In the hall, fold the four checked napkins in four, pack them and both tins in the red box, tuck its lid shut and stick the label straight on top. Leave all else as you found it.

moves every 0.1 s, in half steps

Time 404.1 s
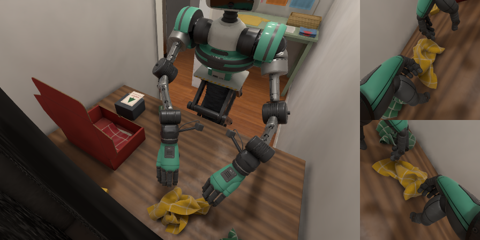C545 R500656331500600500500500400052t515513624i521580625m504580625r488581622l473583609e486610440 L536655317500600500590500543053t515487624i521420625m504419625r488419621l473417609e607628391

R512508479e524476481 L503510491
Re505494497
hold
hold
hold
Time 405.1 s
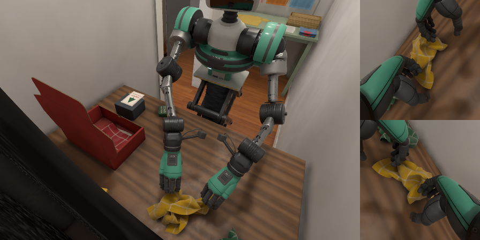C545 R502661329500600500499500400052t515513624i521580625m504580625r488581622l473583609e491606437 L534662319500600500580500560053t515487624i521420625m504419625r488419621l473417609e607632394

R502504499 L498506504500494500500
hold
hold
R501500502 L500500500
R501504502 L500502500
R500516500 L500512500
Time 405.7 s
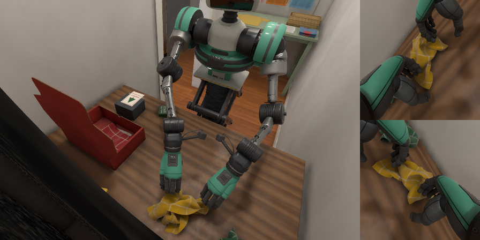C545 R502662329500600500499500400052t515513624i521580625m504580625r488581622l473583609e491606436 L534663319500600500580500560053t515487624i521420625m504419625r488419621l473417609e606632395

R500528500e506496498 L500524500
R500534500e507494495 L500530500
R500532500e509494496 L500526500
R500524500e512496497 L501520502
R500516500e512496499 L500516500
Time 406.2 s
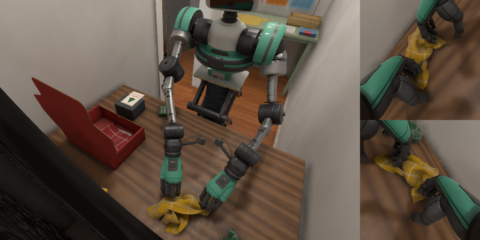C545 R502669328500600500499500400052t515513624i521580625m504580625r488581622l473583609e494605435 L534669319500600500580500560053t515487624i521420625m504419625r488419621l473417609e606634396

R501514502e511498498 L500514500
R501512502 L500512500
R500508500
Rm501501501
hold
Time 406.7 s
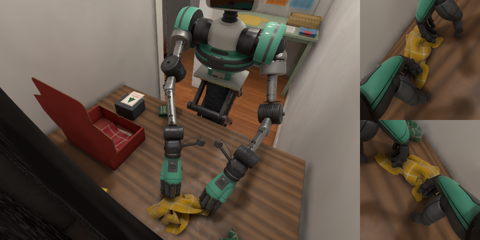C545 R502671328500600499499499400051t515513624i521580625m504579625r488581622l473583609e496604435 L534672319500600500580500560053t515487624i521420625m504419625r488419621l473417609e606634397

hold
Rt500504500i500497500m500498501r500497500l500496500 L500504500t500496500i500503500m500503500r500503500l500504500
Rt500505500i500495500m500496500r500495500l500494500 Lt500495500i500505500m500505500r500505500l500506500
Rt500505500m500495500r500495500l500494500 Lt500495500i500505500m500505500r500505500l500506500
Rt500504500i500495500m500495500r500495500l500495500 Lt500496500i500505500m500505500r500505500l500506500
Rt500504500i500495500m500496500r500495500l500495500 Lt500496500i500505500m500505500r500505500l500506500
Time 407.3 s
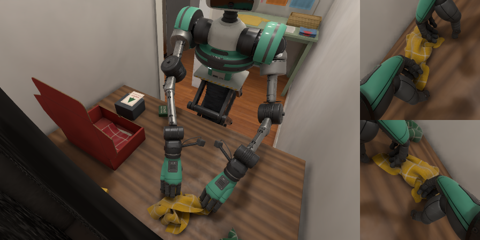C545 R502671328500600499499499400040t515519624i521574625m504574625r488574622l473575609e496604435 L534672319500600499580500560042t515482624i521425625m504426625r488426621l473426609e606634397

Rt500504500m500496500r500495500l500495500 Lt500496500i500505500m500505500r500505500l500505500
Rt500504500i500496500m500496501r500495500l500495500 Lt500496500i500505500m500505500r500505500l500505500
Rt500504500i500495500m500496501r500495500l500495500 Lt500496500i500505500m500505500r500505500l500505500
Rt500505500m500496500r500495500l500495500 Lt500496500i500506500m500505500r500505500l500505500
Rt500505500i500495500m500495500r500495500l500495500 Lt500496500i500506500m500505500r500505500l500505500
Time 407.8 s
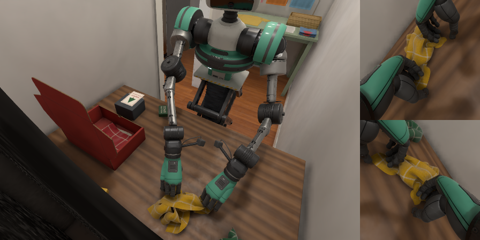C545 R502671328500600499499499400028t515526625i521569625m504568625r488566622l472567609e496604435 L534672319500600499580501560029t515477624i521432626m504434625r488434621l472434609e606634397

Rt500505500i500495500m500495500r500495500l500495500 L502506499t500496500i500506500m500505500r500505500l500505500
Rt500505500i500495500r500495500l500495500 Lt500495500i500506500m500505500r500505500l500505500
Rt500505500i500495500m500496500r500495500l500495500 Lt499495500i500506500m500505500r500505500l500505500
Rt500505500i500495500m500496501r500495500l500495500 Lt499495500i500506500m500505500r500505500l500505500
Rt500505500i500495500m500496501r500495500l500495500 Lt500495500i500507500m500505500r500505500l500505500
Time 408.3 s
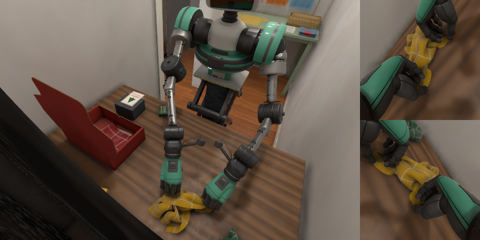C545 R502671328500600499499499400013t515533625i521562626m504560625r488558622l472558609e496604435 L534671318500600499580501560014t515470624i521440626m504442626r488442622l472442609e606634397

Rt500505500i500495500m500496500r500495500l500495500 L501506502t500495500i500507500m500505500r500505500l500505500
Rt500505500i500494500m500495500r500495500l500495500 Lt500495500i500507499m500505500r500505500l500505500
Rt499505500i500494500m500495500r500495500l500495500 Lt500495500i500508499m500505500r500505500l500505500
Rt499505500i500494500r500495500l501495500 Lt500495500i500507499m500505500r500505500l500505500
Rt500506500i500493499m500495500r500495500l501496500 Lt500494500i500506499m500505500r500505500
